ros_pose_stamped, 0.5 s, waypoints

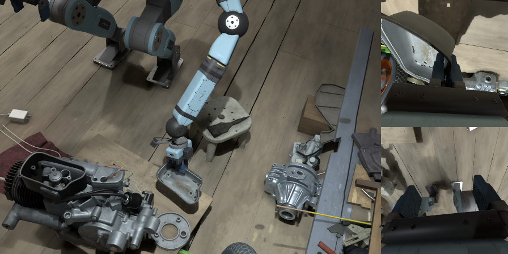R 479 -99 619, 0 0 -100, 0 -100 0, 94. L 554 505 188, 26 29 -92, -96 21 -20, 7. Camera 1377 787 1451, -62 -20 -76, -39 92 7
right_pose: {position: {x: 0.4786, y: -0.0989, z: 0.6185}, orientation: {x: 1.000, y: 0.000, z: 0.000, w: 0.000}}
right_gripper: {position: 0.0940}
left_pose: {position: {x: 0.5542, y: 0.5052, z: 0.1877}, orientation: {x: -0.629, y: 0.753, z: 0.028, w: 0.194}}
left_gripper: {position: 0.0075}

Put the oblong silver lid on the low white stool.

right_pose: {position: {x: 0.4786, y: -0.0990, z: 0.6185}, orientation: {x: 1.000, y: 0.000, z: 0.000, w: 0.000}}
left_pose: {position: {x: 0.4840, y: 0.4907, z: 0.2466}, orientation: {x: -0.704, y: 0.677, z: 0.042, w: 0.211}}
left_gripper: {position: 0.0000}
